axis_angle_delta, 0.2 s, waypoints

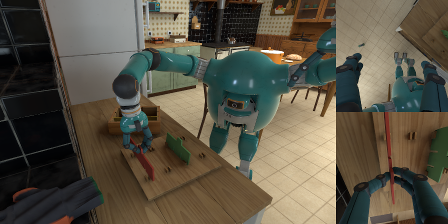R 637 -270 108, -11 7 -99, -81 58 12, 0, tips 0 -9 144, 12 7 146, -12 8 145. L 448 221 350, 0 0 -100, 0 -100 0, 126, tips 0 75 145, 12 -74 147, -12 -74 147. Camera 1078 41 512, -81 -38 -44, -42 91 0

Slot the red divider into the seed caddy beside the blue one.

right position: 0.1 0.2 7.0; rotation: 0.96 -0.29 -0.03 0.6; thumb: 0.0 2.2 -1.3; index: 0.0 -1.9 -1.0; middle: 0.0 -1.8 -0.9
left position: 0.0 0.0 0.0; rotation: -0.05 -0.07 -1.00 0.2
